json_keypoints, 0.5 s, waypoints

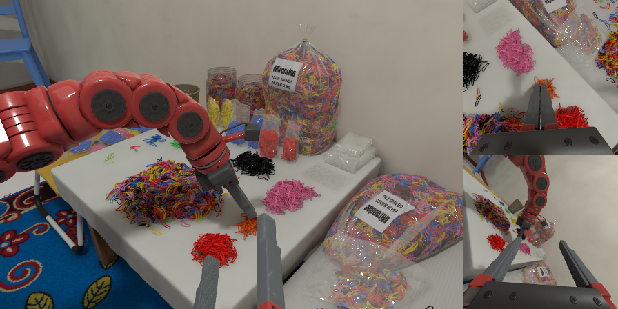R 507 -191 180, 77 63 7, 37 -53 76, 80. L 698 -51 34, 39 -27 -88, -57 -82 0, 2. Camera 326 -356 440, 63 59 -51, 68 -73 -1
{"right": {"points": [414.3, -267.1, 172.3, 488.6, -164.8, 142.2, 525.5, -218.1, 218.4]}, "left": {"points": [651.6, -18.6, 139.8, 691.8, -59.8, 34.0, 704.1, -42.0, 33.9]}}

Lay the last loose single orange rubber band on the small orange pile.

{"right": {"points": [414.3, -267.1, 172.4, 488.6, -164.8, 142.3, 525.5, -218.1, 218.5]}, "left": {"points": [652.0, -18.7, 140.1, 689.0, -64.5, 34.2, 707.7, -37.7, 34.2]}}
